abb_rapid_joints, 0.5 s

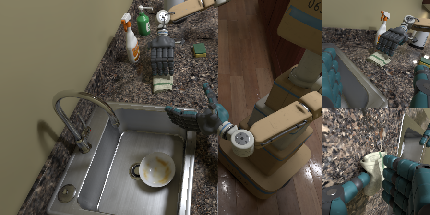R joints 6 51 72 -82 67 103, 523 -459 924, 46 59 -67, 41 53 75, 26, tips 0 -28 180, 43 25 183, 14 25 183, -14 25 183, -43 25 183. L joints 45 -5 33 89 -74 -1, 591 -168 991, 0 -99 -11, -97 -2 23, 156, tips 0 97 180, 43 -93 183, 14 -93 183, -14 -93 183, -43 -93 183. Torso joints 630. Camera 974 258 1650, -32 -56 -77, -81 58 -8
T_ROB_R: MoveAbsJ [6.2,51.5,71.7,-81.6,67.2,103.0], vmax, fine, tool0;
T_ROB_R: g_MoveTo 26.4;
T_ROB_R: Set_thumb [0.0,-27.6,180.4];
T_ROB_R: Set_index [42.7,24.6,183.1];
T_ROB_R: Set_middle [14.2,24.6,183.1];
T_ROB_R: Set_ring [-14.2,24.6,183.1];
T_ROB_R: Set_little [-42.7,24.6,183.1];
T_ROB_L: MoveAbsJ [45.0,-4.5,32.7,89.3,-74.4,-1.1], vmax, fine, tool0;
T_ROB_L: g_MoveTo 156.4;
T_ROB_L: Set_thumb [0.0,96.6,180.2];
T_ROB_L: Set_index [42.7,-93.4,183.4];
T_ROB_L: Set_middle [14.2,-93.4,183.4];
T_ROB_L: Set_ring [-14.2,-93.4,183.4];
T_ROB_L: Set_little [-42.7,-93.4,183.4];
Set_torso [629.6];

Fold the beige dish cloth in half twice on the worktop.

T_ROB_R: MoveAbsJ [9.9,51.8,80.3,-101.0,75.3,120.3], vmax, fine, tool0;
T_ROB_R: g_MoveTo 47.8;
T_ROB_R: Set_thumb [0.0,-40.7,180.3];
T_ROB_R: Set_index [42.7,37.0,183.2];
T_ROB_R: Set_middle [14.2,37.0,183.2];
T_ROB_R: Set_ring [-14.2,37.0,183.2];
T_ROB_R: Set_little [-42.7,37.0,183.2];
T_ROB_L: MoveAbsJ [45.0,-4.6,32.7,89.2,-74.4,-1.1], vmax, fine, tool0;
